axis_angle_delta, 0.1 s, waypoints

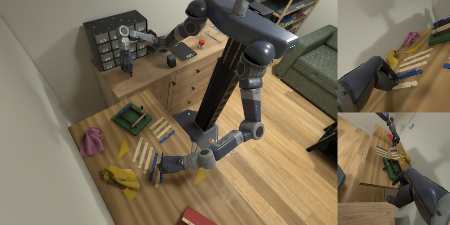R 465 -299 133, 5 15 -99, 34 93 16, 21, tips 15 22 124, 15 72 126, 6 43 74, -10 40 66, -21 39 60. L 596 284 54, 33 -26 -91, -81 42 -41, 0, tips 15 -35 124, 17 -50 125, 7 -43 70, -10 -40 63, -22 -39 57. Base. Camera 777 496 904, -37 -44 -82, -83 55 8

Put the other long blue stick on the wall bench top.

right position: 0.0 0.0 0.0; rotation: 0.32 -0.24 0.92 0.5; gripper: 2.1; thumb: 0.0 0.0 0.0; index: 0.0 0.0 0.0; middle: 0.0 0.0 0.0; ring: 0.0 0.0 0.0; little: 0.0 0.0 0.0
left position: 0.7 4.5 -3.0; rotation: -0.10 -0.44 -0.89 12.1; thumb: 0.0 -0.4 -0.1; index: 0.0 0.1 0.0; middle: 0.0 0.0 0.0; ring: 0.0 0.0 0.0; little: 0.1 0.0 0.1
base: 0.0 0.0 0.0
